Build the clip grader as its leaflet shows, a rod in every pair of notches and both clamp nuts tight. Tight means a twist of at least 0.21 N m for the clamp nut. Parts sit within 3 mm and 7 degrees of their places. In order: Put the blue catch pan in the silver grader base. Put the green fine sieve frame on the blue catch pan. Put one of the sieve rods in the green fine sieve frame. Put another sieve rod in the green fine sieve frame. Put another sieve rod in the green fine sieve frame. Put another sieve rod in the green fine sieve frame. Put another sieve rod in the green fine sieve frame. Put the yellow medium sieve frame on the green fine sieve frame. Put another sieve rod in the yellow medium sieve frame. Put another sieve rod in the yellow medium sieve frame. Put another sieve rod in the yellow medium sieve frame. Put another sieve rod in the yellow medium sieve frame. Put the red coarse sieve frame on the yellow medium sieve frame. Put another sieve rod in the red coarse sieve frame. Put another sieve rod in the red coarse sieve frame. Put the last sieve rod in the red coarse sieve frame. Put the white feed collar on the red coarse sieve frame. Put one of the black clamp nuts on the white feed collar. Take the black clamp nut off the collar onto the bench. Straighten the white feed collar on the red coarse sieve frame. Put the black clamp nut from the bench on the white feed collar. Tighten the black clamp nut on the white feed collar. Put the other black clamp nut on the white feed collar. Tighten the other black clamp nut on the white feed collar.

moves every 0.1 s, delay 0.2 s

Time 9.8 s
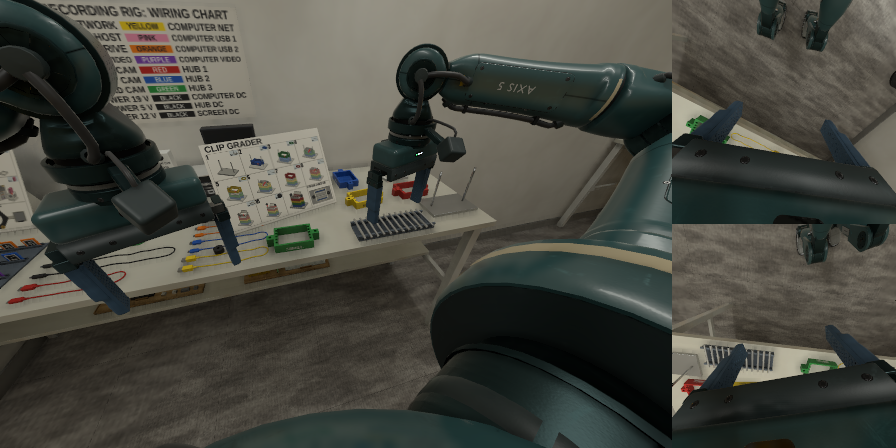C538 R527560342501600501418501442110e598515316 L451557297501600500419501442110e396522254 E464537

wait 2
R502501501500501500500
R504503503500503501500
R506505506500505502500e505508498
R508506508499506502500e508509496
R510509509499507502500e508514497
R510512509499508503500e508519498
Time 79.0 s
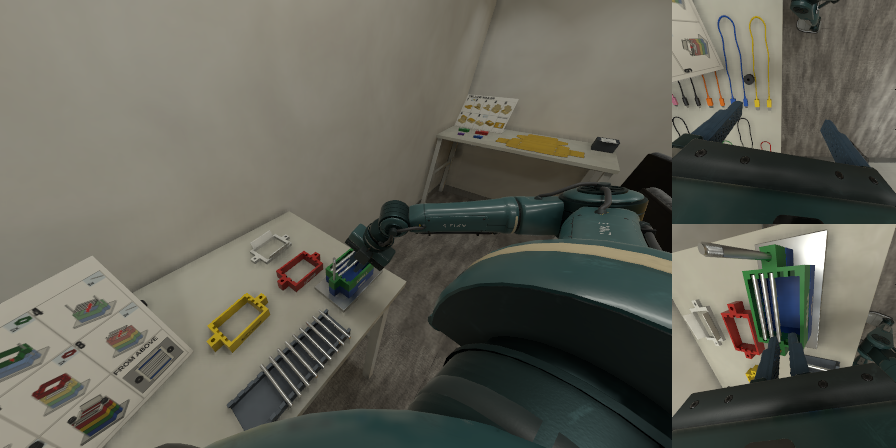C538 R511617352465592518581540457014e599549322 L391592183499600501558501419110e437542125 E464537

R473495451498474493500
R471500453498475493500
R469502453499475492500e457529523
R468504455500475492500e450527523
R469506457501475492500
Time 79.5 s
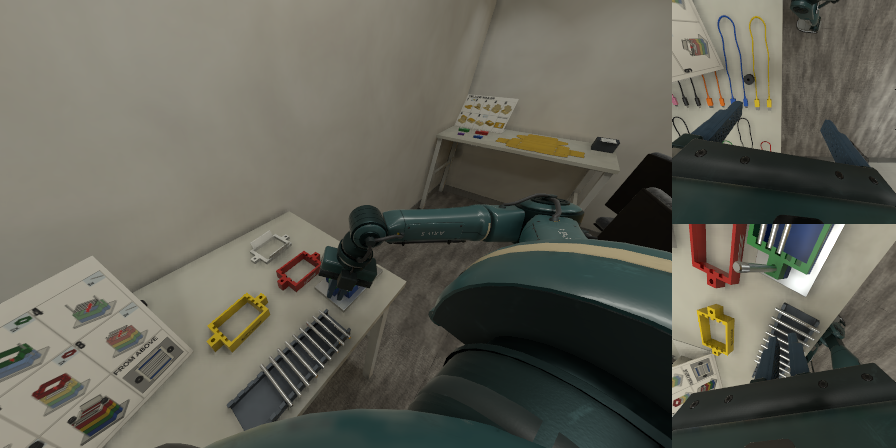C538 R497615326474597500597526499014e584562331 L391592183499600501558501419110e436542125 E464537

R469510460501475493500
R467513462502475493500
R467518465503475493500
R468523468503475494500
R471527472503476495500
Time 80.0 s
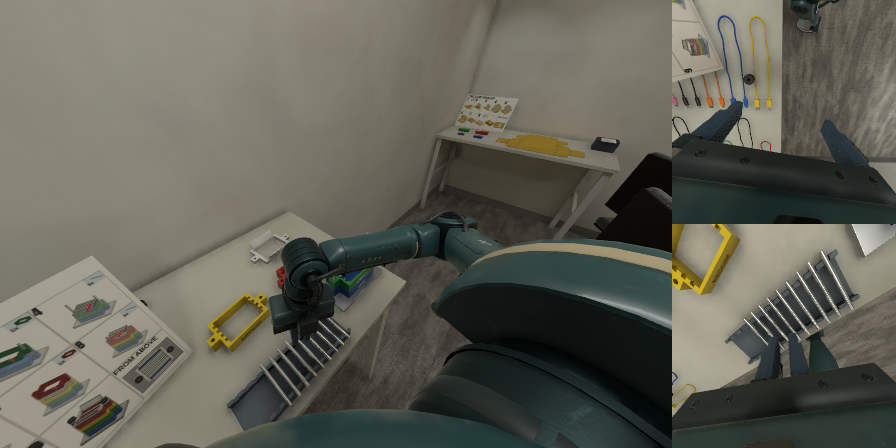C538 R479621305490599495588511546014e551575338 L391592183499600501558501419110e437542125 E464537

R476529477504478495500
R485525487503485497500
R493518495502492499500
R498510498
hold
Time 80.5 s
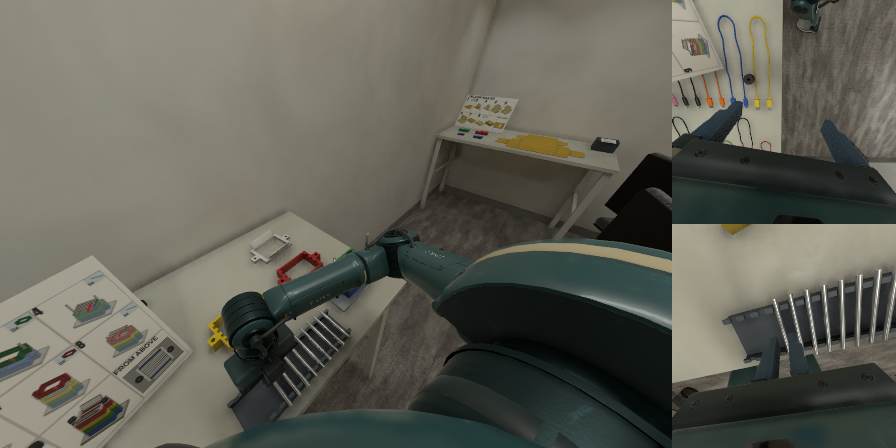C538 R469634296500600499569501573014e532582334 L391592183499600501558501419110e437542125 E464537

hold
R500500500
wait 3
R501507500500499500500
R503513500
R502514500
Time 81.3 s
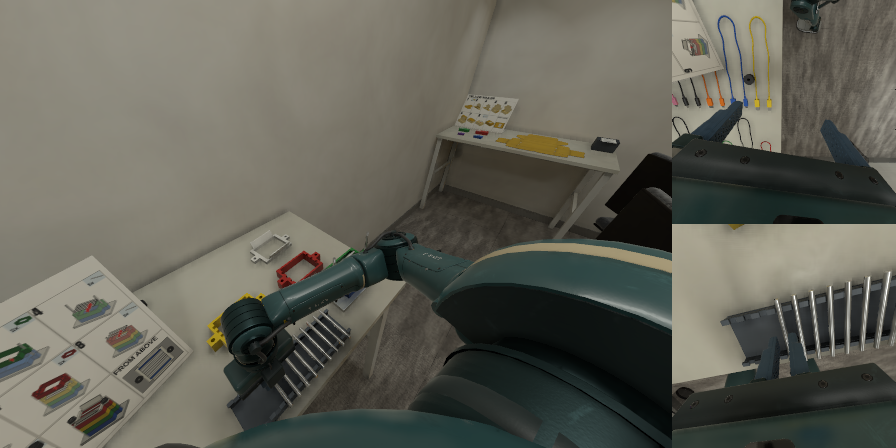C538 R468635296499600499568502573014e532582333 L391592183499600501558501419110e437542125 E464537

R501511500
R500506500
R500502500
hold
hold
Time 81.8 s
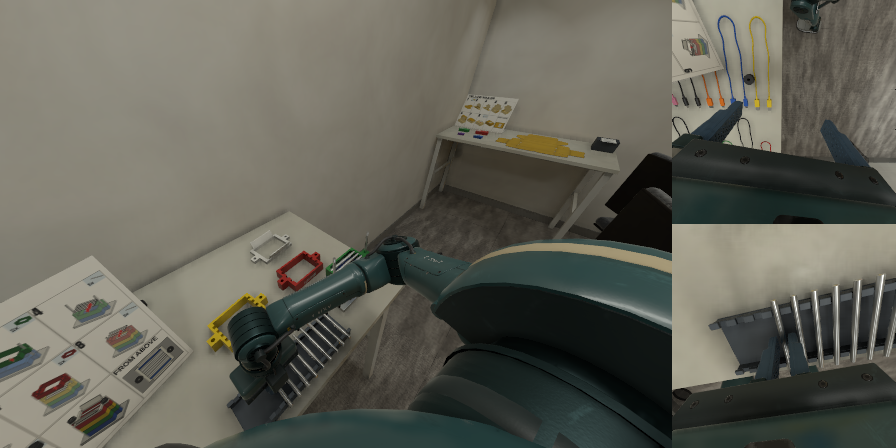C538 R469641296499600499568501573014e533584332 L391592183499600501558501419110e437542125 E464537

R500500500500500500486
hold
hold
hold
R500498500
R501488501500498499500
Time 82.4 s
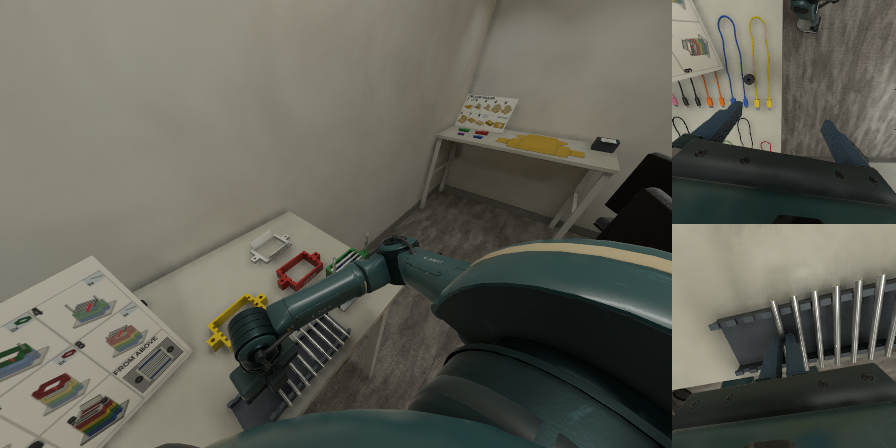C538 R469641296499600499568501573007e533584332 L391592183499600501558501419110e437542125 E464537

R503477503501494499500
R512467512503487497500
R522461523505480496500
R529462530506476495500
R533469533506475495500
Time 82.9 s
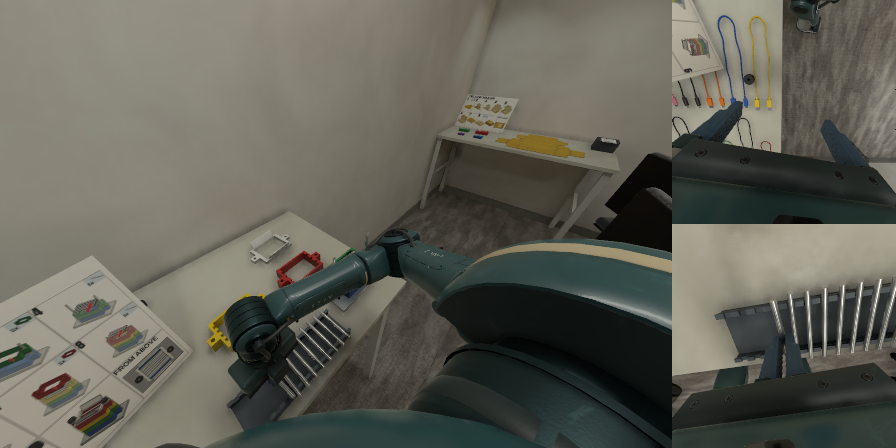C538 R474627302502600503553496585007e535576338 L391592183500600501558501419110e437542125 E464537

R536474536506475496500
R537478538507475497500
R538483540508475498500
R538487541508475498500
R537490541507475499500
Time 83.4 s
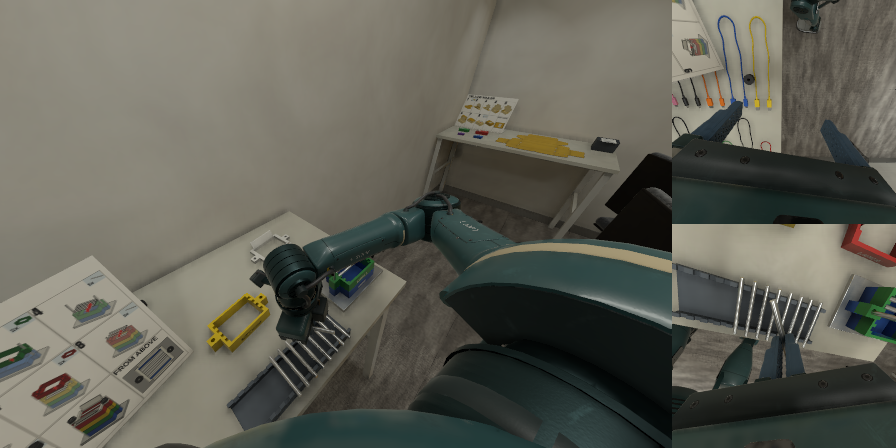C538 R491614320504599516513483598007e558560342 L391592183500600501558501419110e437542125 E464537

R536492542507475500500
R533495543508475501500
R530499545508475501500
R526504547507475502500
R520509548507475503500
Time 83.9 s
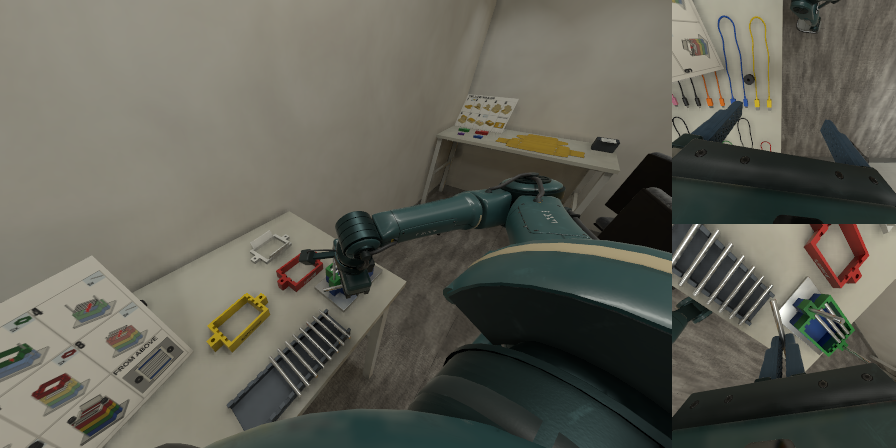C538 R511610346491595531464468588007e590549329 L391592183499600501558501419110e437542125 E464537

R509516546507476503500
R498522540506478503500
R493523525504484503500
R493520511503490502500
R496511503
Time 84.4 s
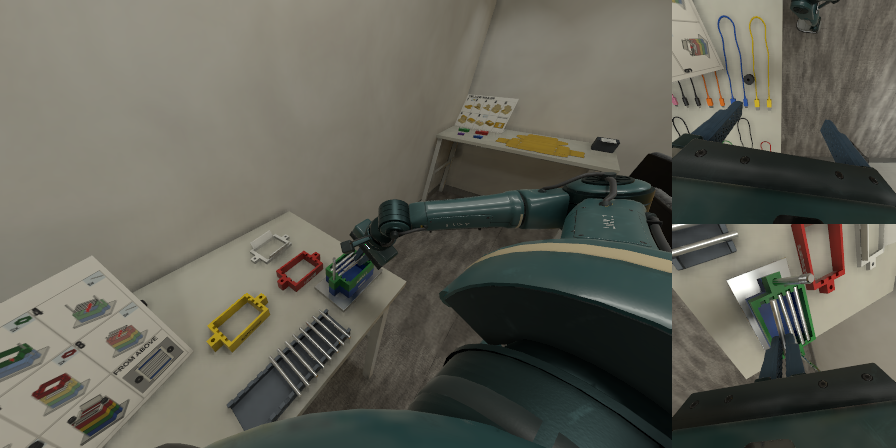C538 R515618367473590534435457563007e598547323 L391592183499600501558501419110e437542125 E464537

R498503500500499500500
hold
hold
hold
hold
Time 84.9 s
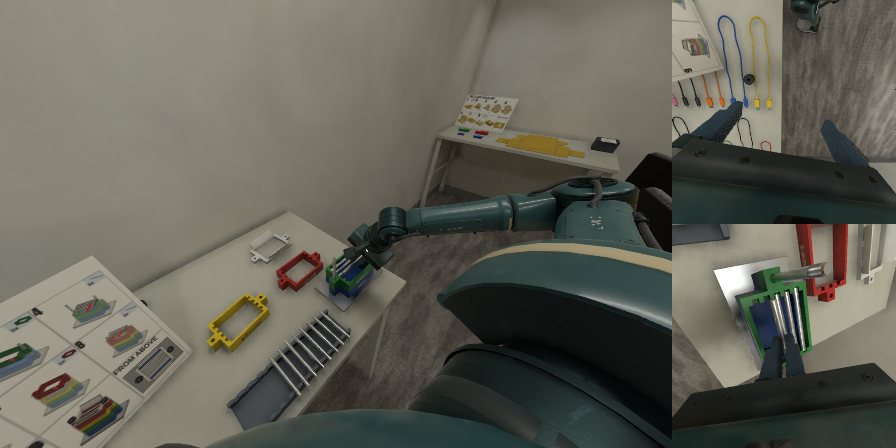C538 R514621368471590534433456560007e597548323 L391592183499600501558501419110e437542125 E464537

hold
R500507499
R500513499500499501500
R500512499
R501508499
R499504498499500500500
R499502498498501501500
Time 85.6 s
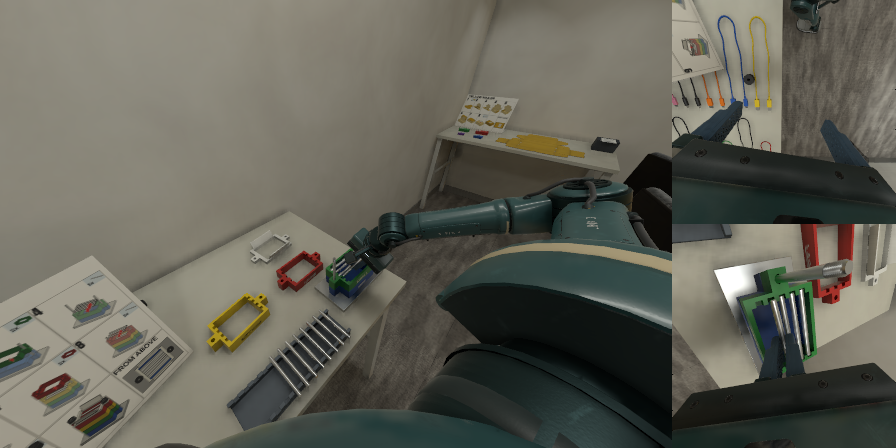C538 R514626368470589533433456559007e596549324 L391592183499600501558501419110e437542125 E464537

R499503499498500502500
R500504500497500503500
R500504500
R500504500
hold
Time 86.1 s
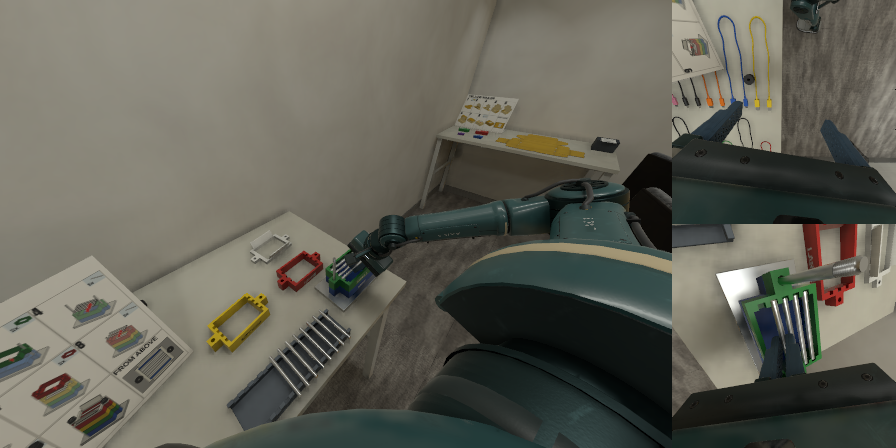C538 R513627367468590530434456561007e596549324 L391592183499600501558501419110e437542125 E464537

hold
R500501500500500500514
R500501500500500500507
R500501500
hold
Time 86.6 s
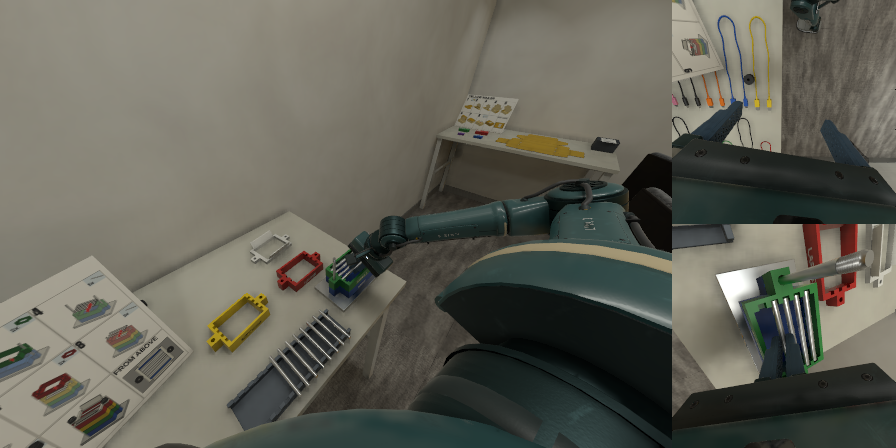C538 R513628367467590530435456561014e596549324 L391592183499600501558501419110e437542125 E464537

R501499499
R503492497499499500500
R505483492499496499500
R502477479498488497500
R496475466497480495500
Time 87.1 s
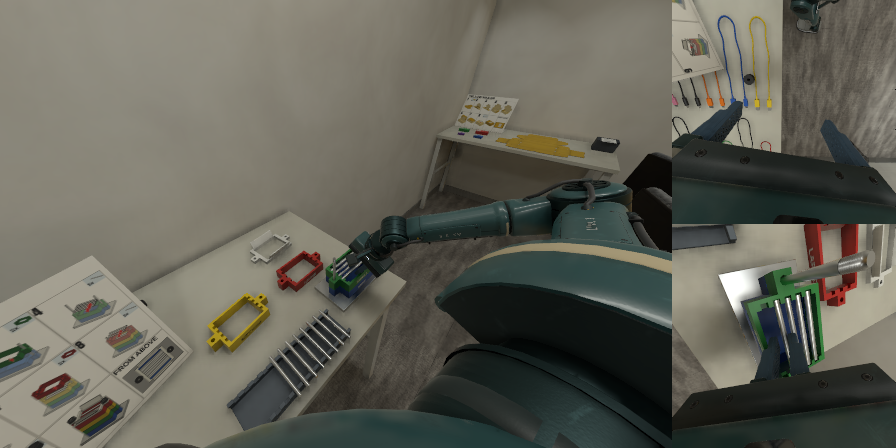C538 R514624365467590529433456560014e598547322 L391592183499600501558501419110e437542125 E464537

R487477459496476494500
R480483456496474493500
R476490455497474492500e482504518
R474496455498474492500
R472499458499474493500
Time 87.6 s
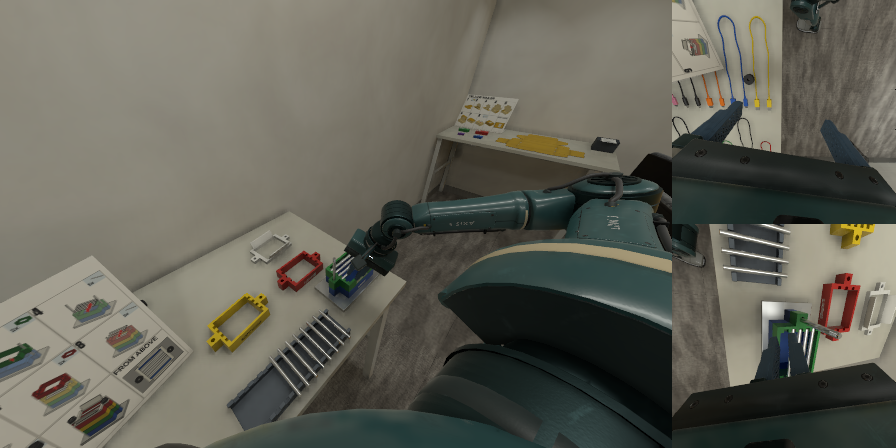C538 R508614346469594511411467531014e596546324 L391592183499600501558501419110e437542125 E464537

R471503458499475493500
R469505460500475492500
R468507462501475492500
R468510463501475493500
R470514464502475493500e438512517
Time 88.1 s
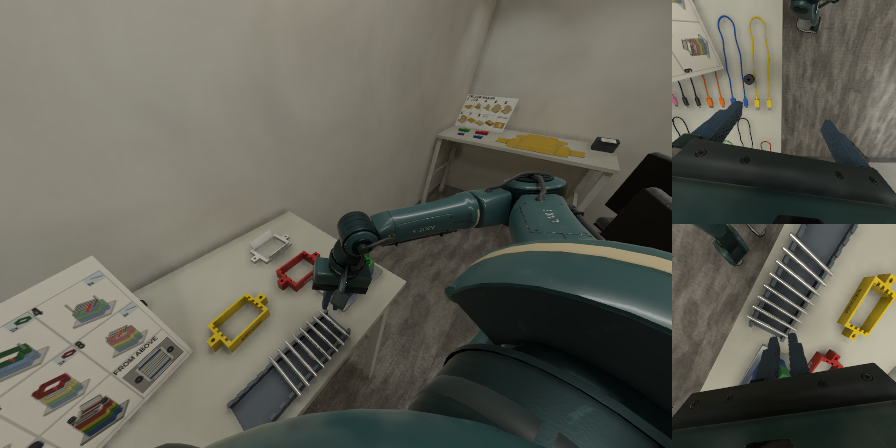C538 R491616323481598498403481485014e573553339 L391592183499600501558501419110e436542125 E464537

R471519466503475493500
R472523469504475494500
R476527473504476495500
R481529479504479495500
R489524488503486497500
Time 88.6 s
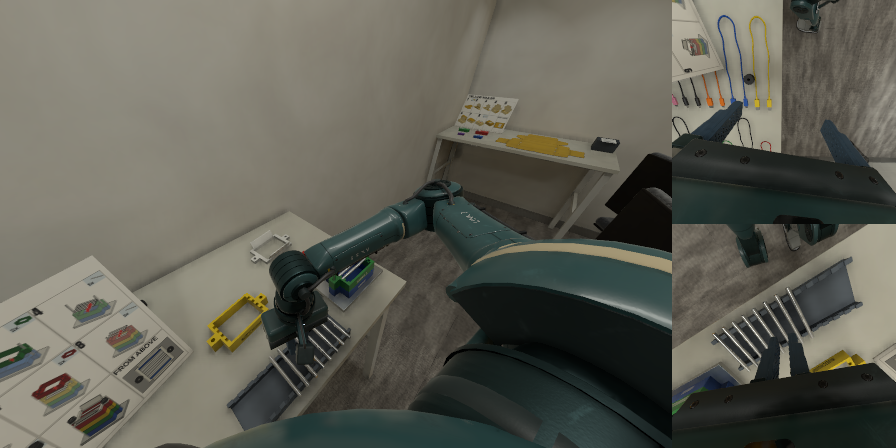C538 R475626304496600498419496441014e540561343 L391592183499600501558501419110e437542125 E464537

R495517496501492499500
R498509500
R500503500500499500500
hold
hold
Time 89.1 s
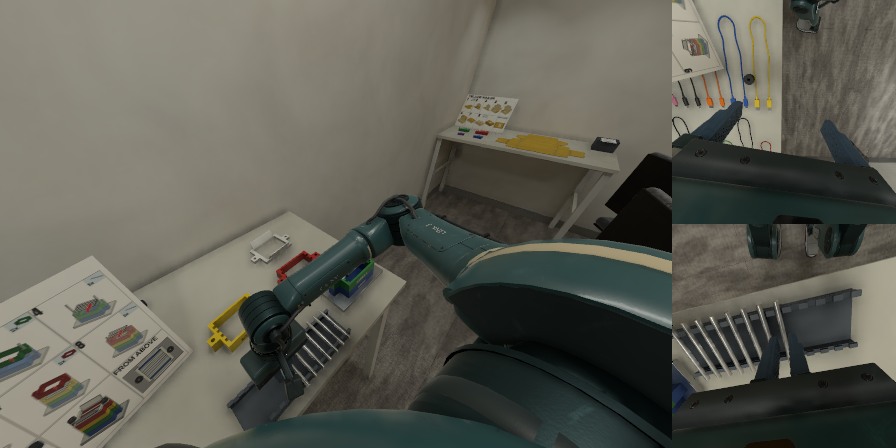C538 R470636299500600501432501427014e533565341 L391592183499600501558501419110e436542125 E464537

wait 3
R498505501
R496511502500501500500
R497513501
R499510500
R500506500
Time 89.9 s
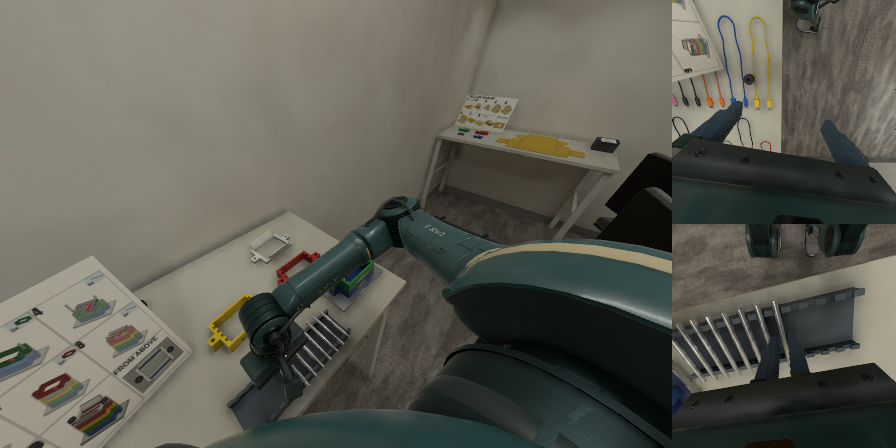C538 R469638300501600501431501427014e532567341 L391592183499600501558501419110e437542125 E464537

hold
hold
hold
R500500500500500500486
hold
hold
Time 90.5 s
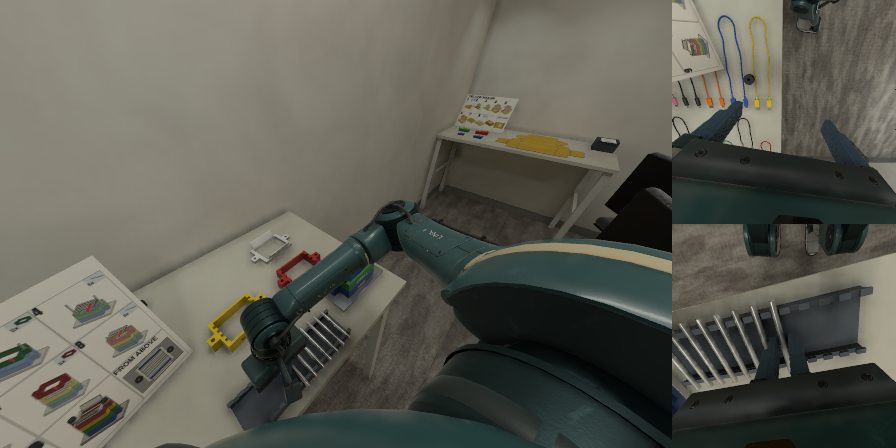C538 R469641300500600501431501427012e532568340 L391592183499600501558501419110e437542125 E464537

hold
R500494500
R501485501500502500500
R506474505500509500500
R514467513501517500500
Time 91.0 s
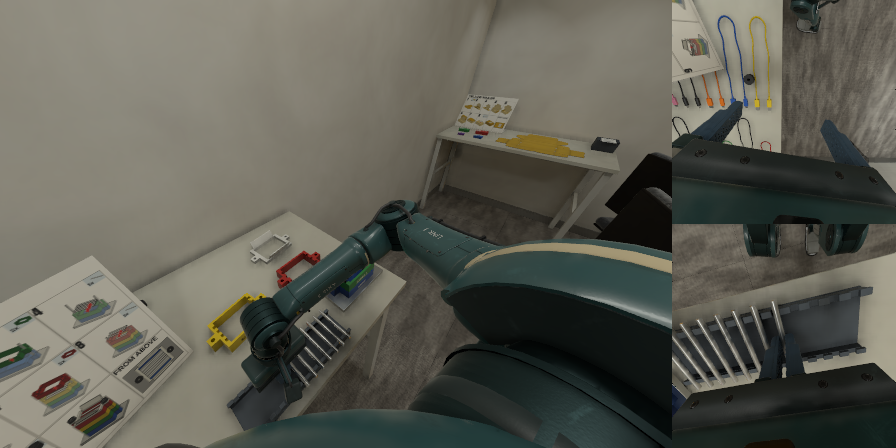C538 R469639300500600501431501427007e532566341 L391592183499600501558501419110e437542125 E464537

R522465520501522500500
R528468526500524500500
R530473530500525500500
R530477534501525500500
R530480537501525500500
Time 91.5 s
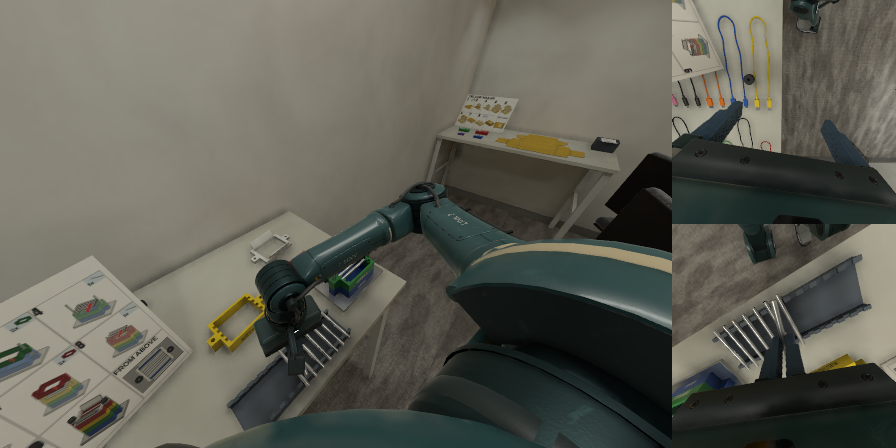C538 R482620312500600502408501461007e551557344 L391592183500600501558501419110e437542125 E464537

R530483538501525500500
R531486540501525500500
R531490541501525499500
R531496541501525499500
R530500542501524499500
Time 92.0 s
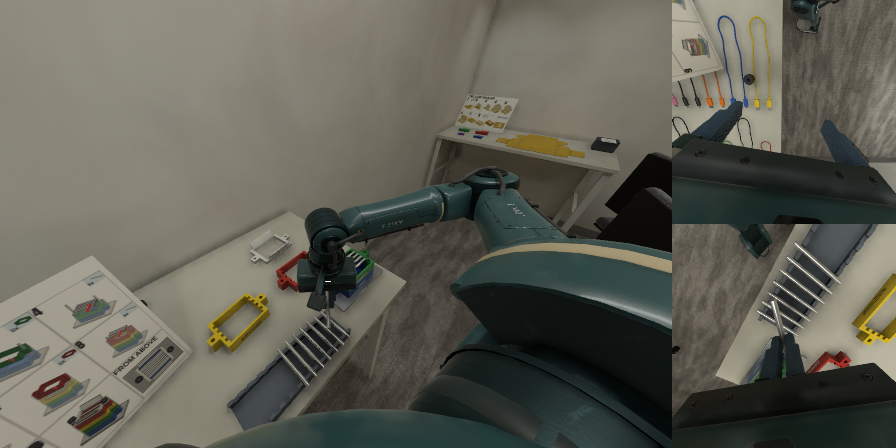C538 R497612332501600503400501503007e575550338 L391592183500600501558501419110e437542125 E464537

R528504544501525500500
R524508543501525500500e515495492
R520514541501524499500
R514520538501523499500
R509522528501518499500
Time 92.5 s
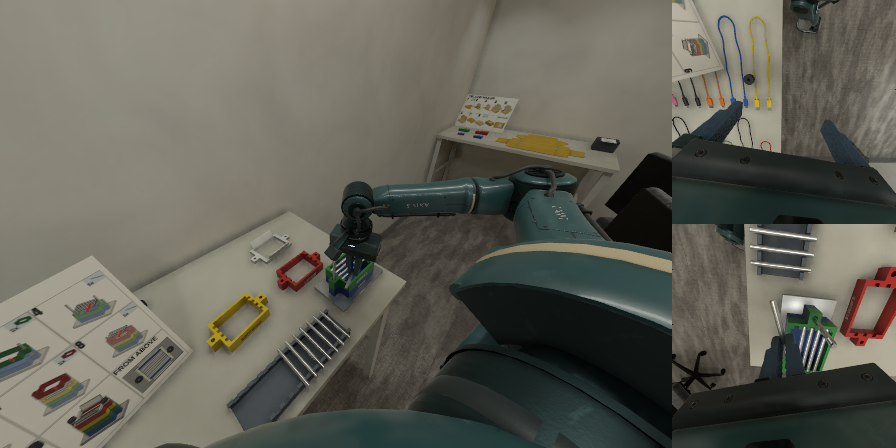C538 R513614355503600503413501548007e585547333 L391592183499600501558501419110e437542125 E464537

R503519514501511500500
R500513504501505500500
R499506500501502500500
R499501500
hold
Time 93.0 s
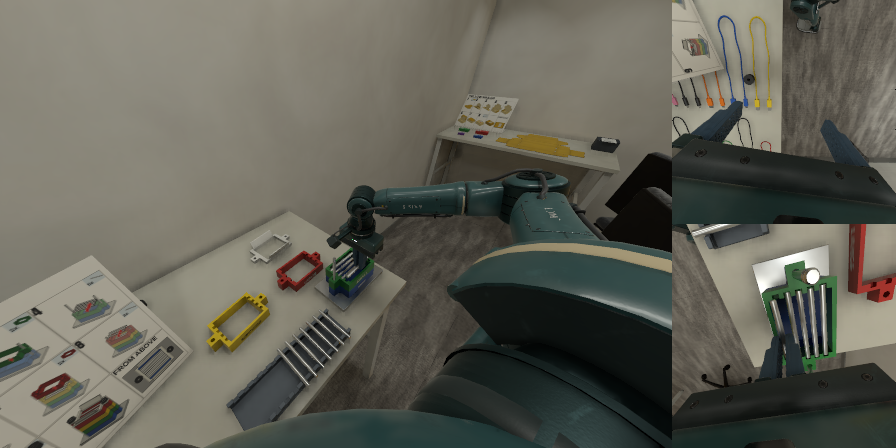C538 R517623365505600503427502568007e583550334 L391592183499600501558501419110e437542125 E464537

hold
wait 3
R500503501
R499507502
R499508501
R499506499
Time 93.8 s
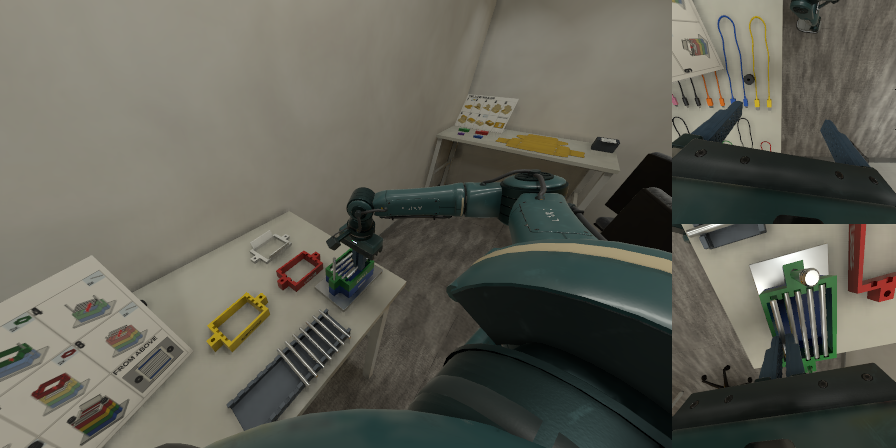C538 R516624365505600503427501568007e582550334 L391592183499600501558501419110e437542125 E464537

R499503499
R498501499499500501500
R499501500497500502500
R499501500497500503500
hold
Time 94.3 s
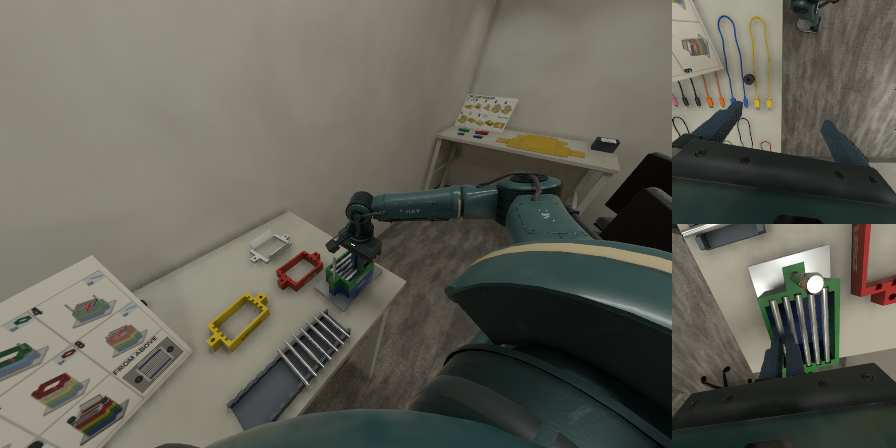C538 R516626365503600500427502568007e582551335 L391592183499600501558501419110e437542125 E464537

hold
R500500500
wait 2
R501499500
R502499499
R502500499499501500500
R501502500
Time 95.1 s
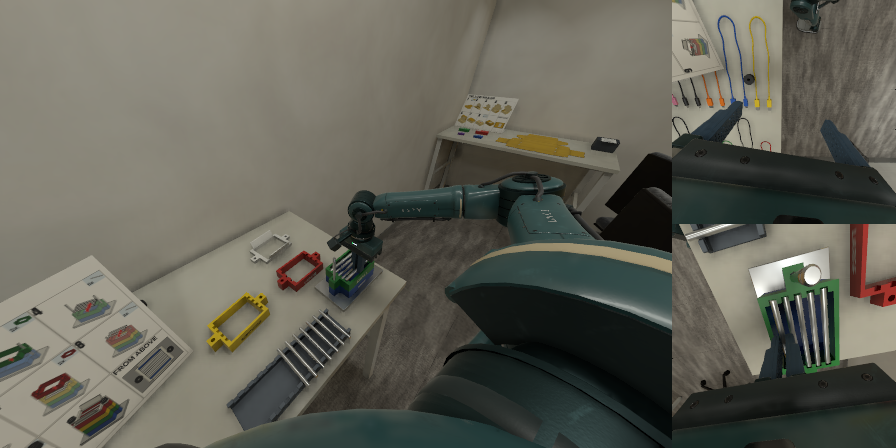C538 R516626365502600500427501568007e583551334 L391592183499600501558501419110e437542125 E464537

R500501500500500500500
hold
R500500500
hold
R500501500500500500515
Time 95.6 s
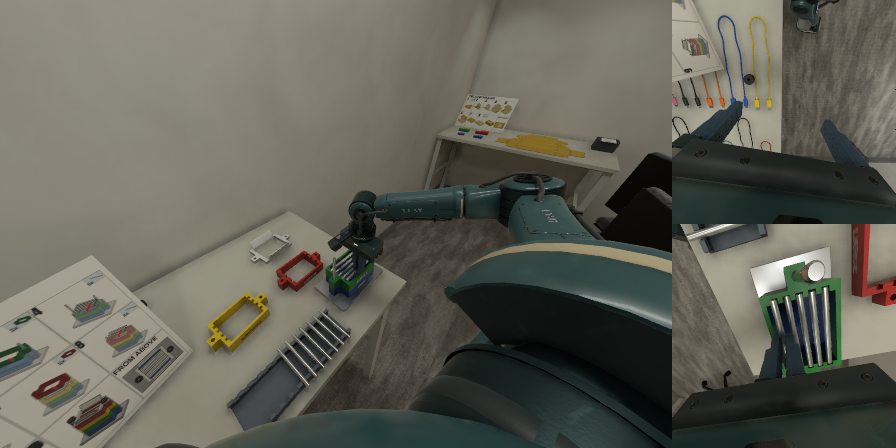C538 R516626365502600499427502568007e583551334 L391592183499600501558501419110e437542125 E464537

R500500500500500500507
hold
R500500500
hold
R500496500
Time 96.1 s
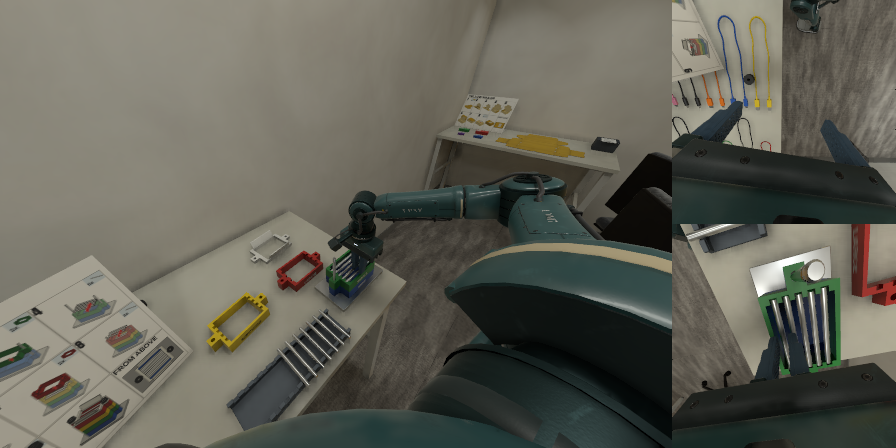C538 R516626365502600499427502568014e583551334 L391592183499600501558501419110e437542125 E464537

R499492500
R499491500
R500492500
hold
hold
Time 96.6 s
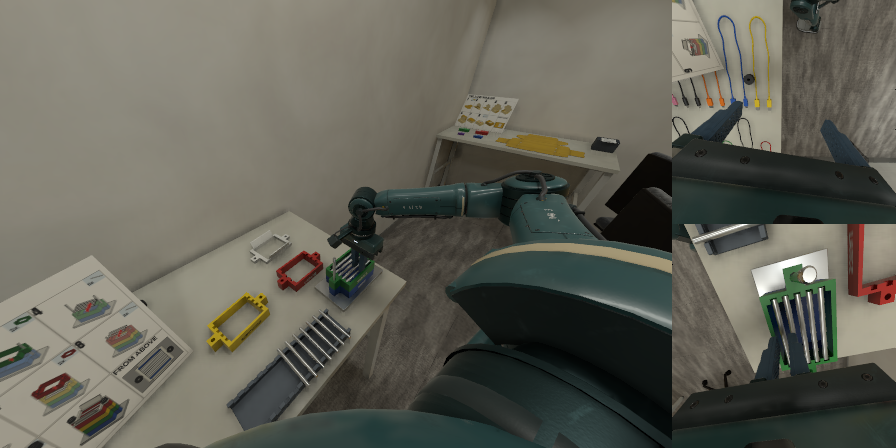C538 R516623365502600499427501568014e583550334 L391592183499600501558501419110e437542125 E464537

hold
R495490501500499500540
R489478502500499500540
R480465503500499500540
R474458502500499500540
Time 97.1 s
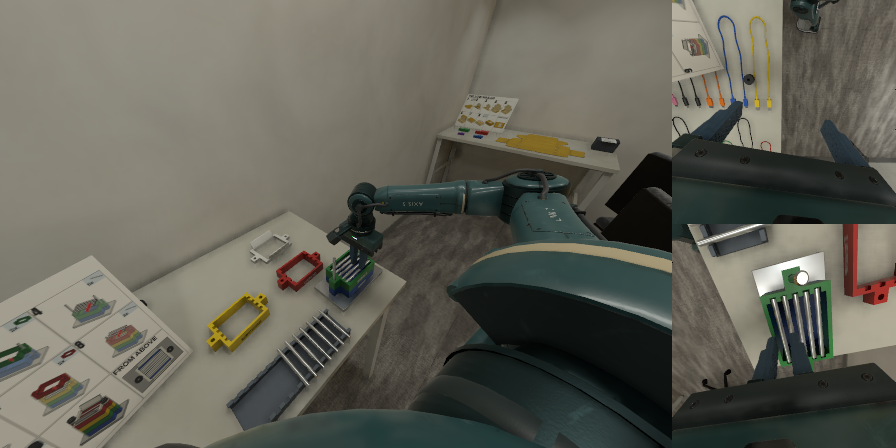C538 R514618365501600499427501568027e582549335 L391592183499600501558501419110e436542125 E464537

R467460498500498500540e476488513
R462466493500498500540e471488514
R457474486500498500540e464495514
R453482480500498500540e461497513
R453493478500498500538
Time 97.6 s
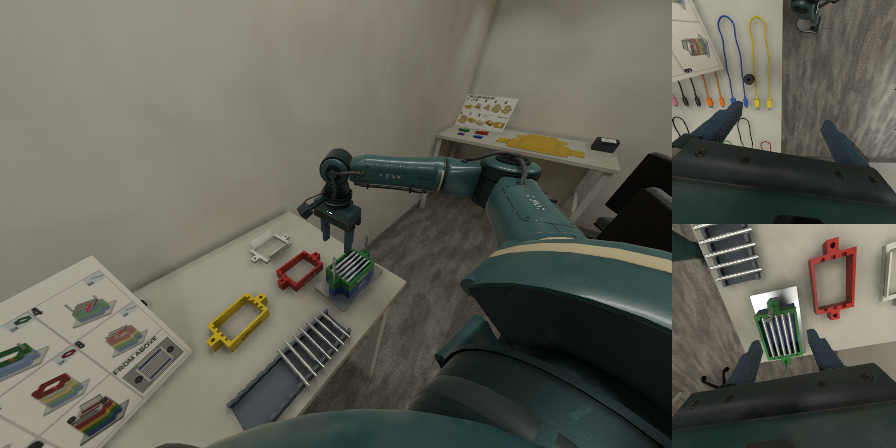C538 R492598361501600499424501565077e568545342 L391592183499600501558501419110e437542125 E464537

R452500476
R453507475500498500500
R454511475
R455516475500498501500
R457519475500498501500
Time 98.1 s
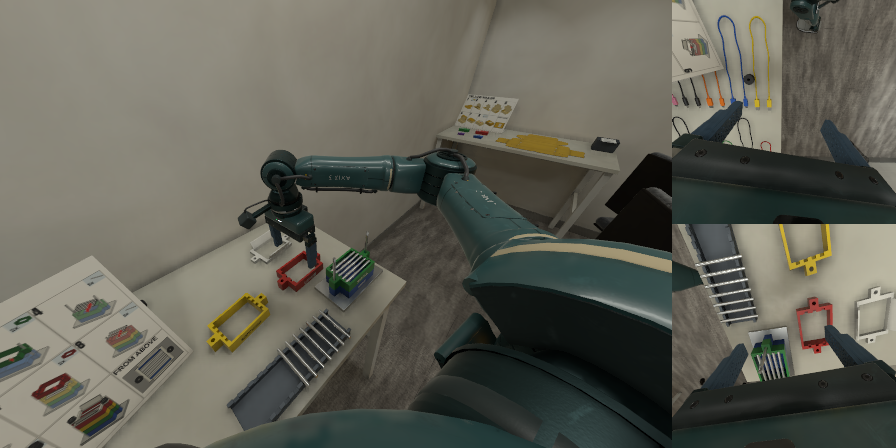C538 R467600348502600500422502563110e544546346 L391592183499600501558501419110e437542125 E464537

R457521475500498500500
R457522476500498500500
R460524477
R461527478500498501500
R465530480500498501500
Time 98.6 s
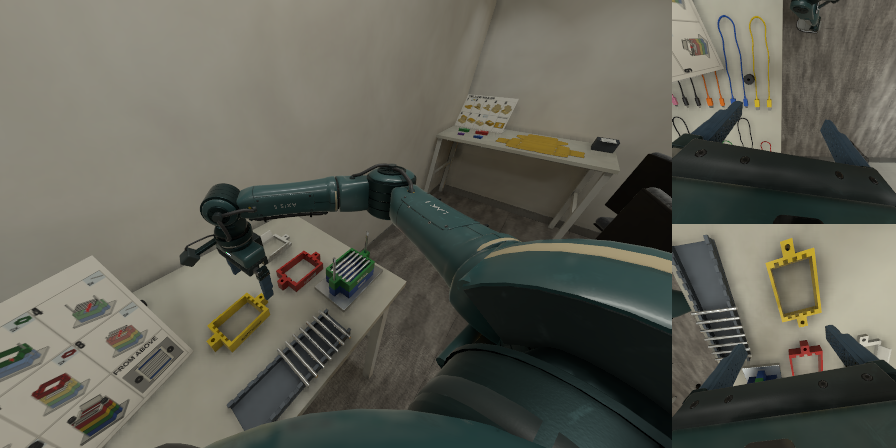C538 R446611336502600499420502560110e520552342 L391592183499600501558501419110e437542125 E464537

R470531483500498501500
R482526491
R492520496
R499510500
R500503500
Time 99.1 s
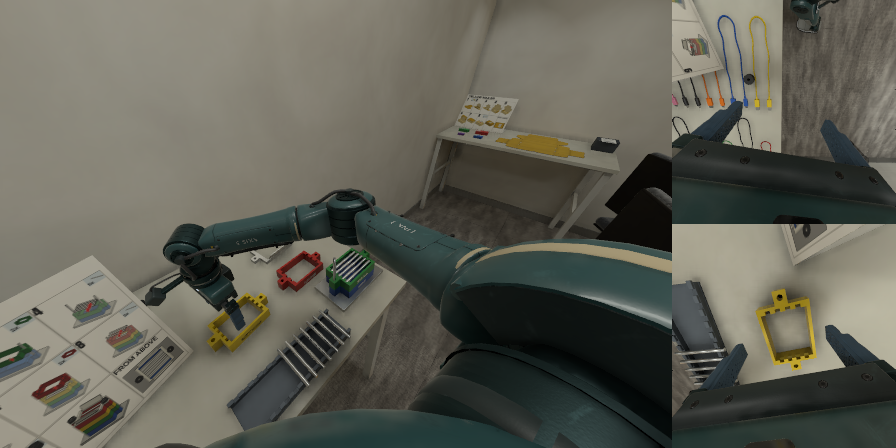C538 R433626329502600499419502558110e507560335 L391592183499600501558501419110e437542125 E464537

hold
R500500500
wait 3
R499509501
R498520502
R497529501
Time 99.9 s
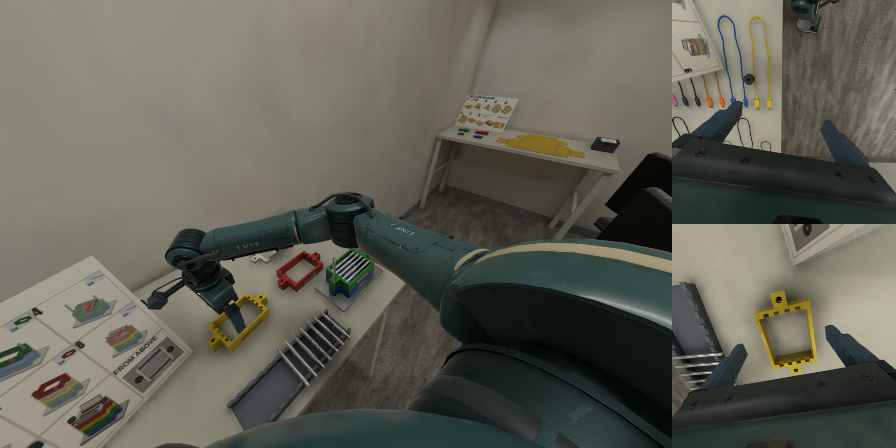C538 R432628329501600499419501558110e507561334 L391592183499600501558501419110e437542125 E464537

R498531500
R499525499
R500516500
R501507500
R500502500
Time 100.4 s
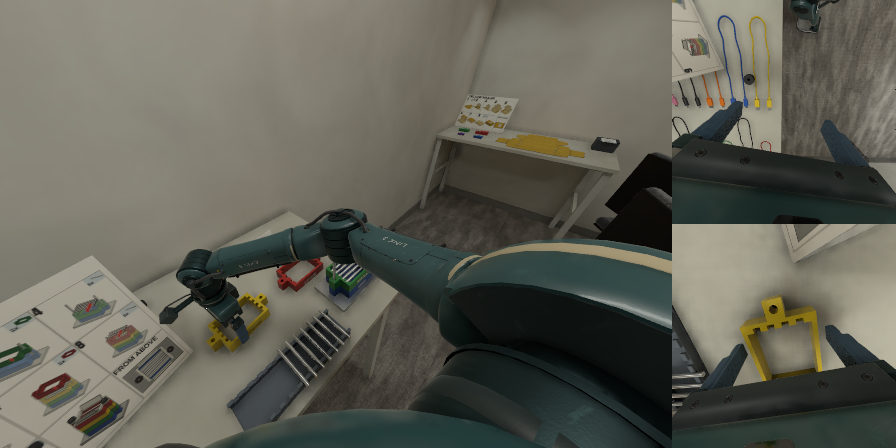C538 R431641329502600499419502558110e505567331 L391592183499600501558501419110e437542125 E464537

hold
R500500500
R500500500500499500465
hold
hold
hold
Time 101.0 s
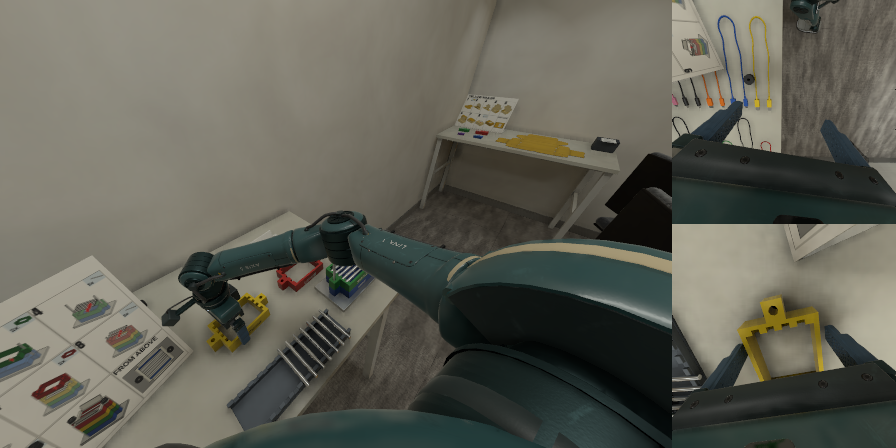C538 R432642329501600499418502558099e505567331 L391592183499600501558501419110e437542125 E464537

hold
hold
R500498500
R500492500
R500485500
R500478500
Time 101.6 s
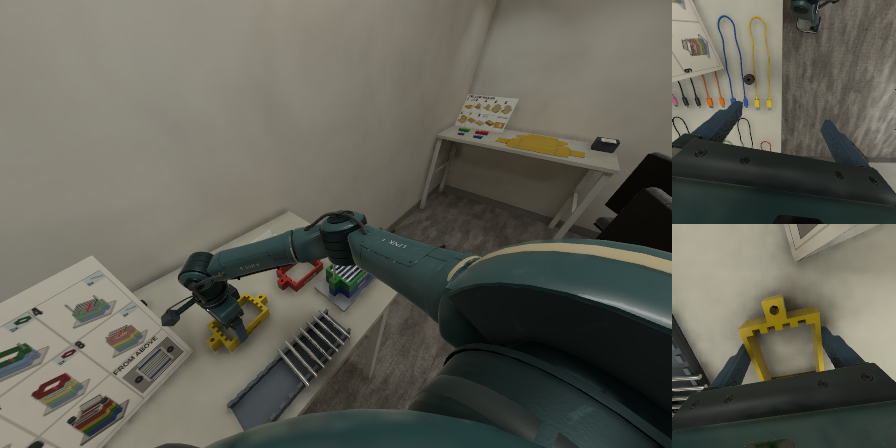C538 R431639329501600499418501558091e505567331 L391592183499600501558501419110e437542125 E464537

R500474500
R500478499
R501486499
R501494500
hold
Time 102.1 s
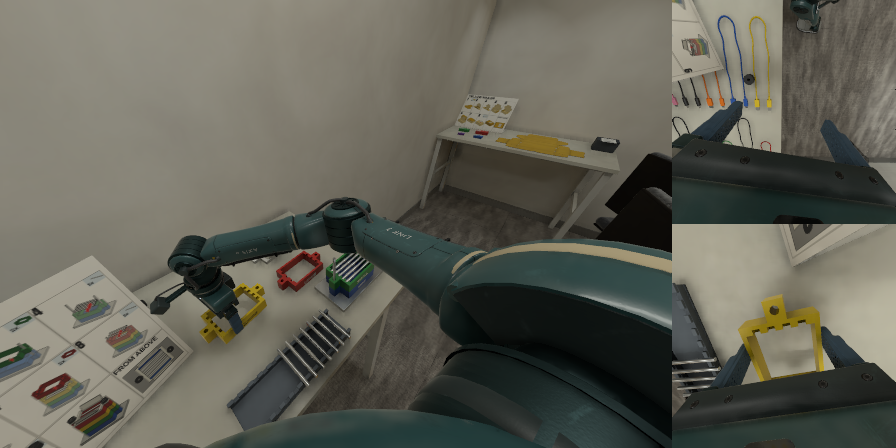C538 R432630329501600499418501558091e506562334 L391592183499600501558501419110e437542125 E464537

hold
hold
R506493504
R514485510
R523475516500501500500
R530469519
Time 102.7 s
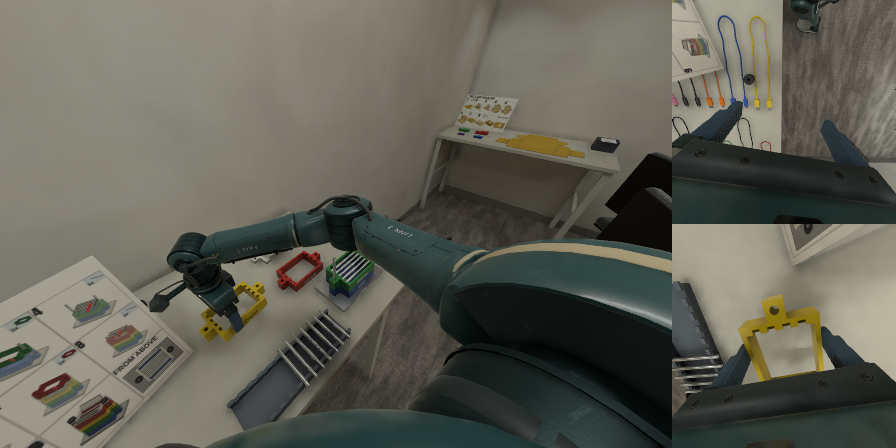C538 R434627331501600499418501558091e509560336 L391592183500600501558501419110e437542125 E464537

R533467521500501500500
R535469521500502499500
R538470521500503499500
R541470521500503500500
R543471520500502500500
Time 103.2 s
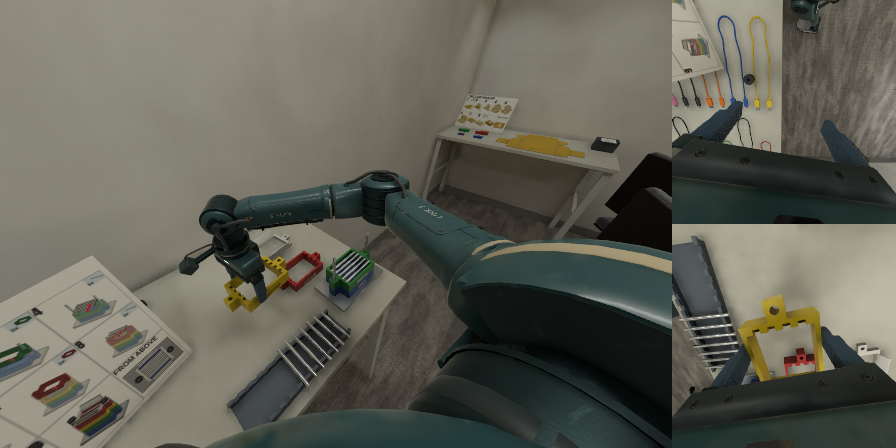C538 R451611341501600500420501560091e528551344 L391592183500600501558501419110e437542125 E464537

R543473520500502499500
R545476520500503499500
R545479520499503499500
R546482518499502500500
R548484517500502500500
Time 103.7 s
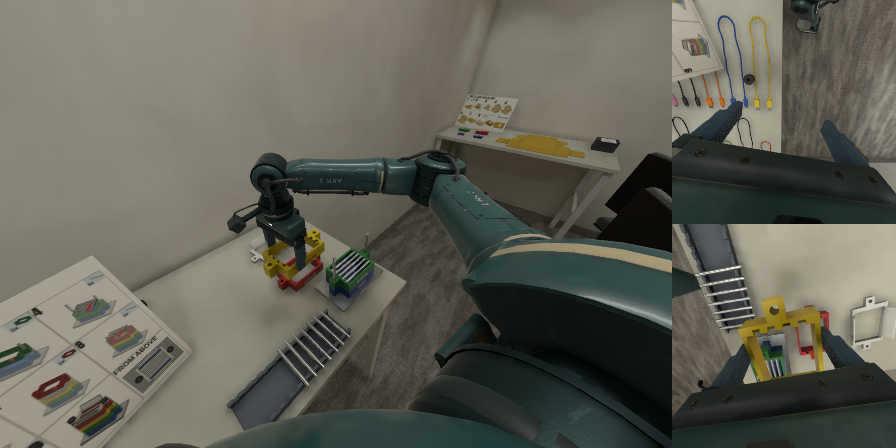C538 R475596352501600500423501564091e552545345 L391592183500600501558501419110e437542125 E464537

R548490515500503499500
R548497515500503499500
R547506514e541498484
R543514511
R527516507
